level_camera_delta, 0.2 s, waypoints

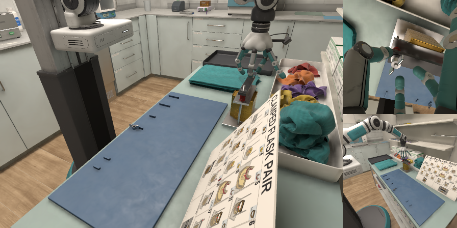R 307 307 766, 0 100 0, -90 0 -44, 49, tips 0 -33 147, 109 -36 132, 20 26 147, -19 26 147, -113 -37 129. Base. Camera 496, -2 54 84, 100 4 0

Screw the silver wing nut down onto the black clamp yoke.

R496499490500500500501t500500500i504499496m500500500r500500500l500500500
